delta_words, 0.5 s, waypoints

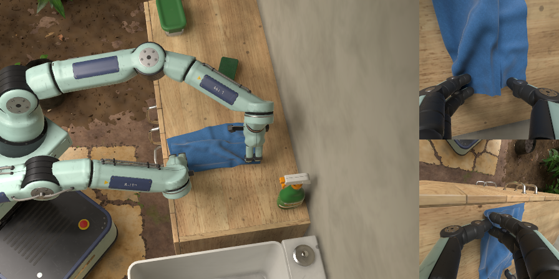R -78 1661 705, 2 87 50, -17 -49 86, 0, tips 0 -6 173, 15 9 176, -15 8 176. L 157 1660 807, -1 99 12, -8 -12 99, 71, tips 0 48 177, 15 -47 178, -15 -44 178. Camera 2509, 1 90 44, 100 -1 0

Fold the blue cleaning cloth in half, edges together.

R right 0t500520489i500481491m500483492 L right 2 down 2 near 8 tipaway 2 cw 3 close 4t500496500i500502500m500502501
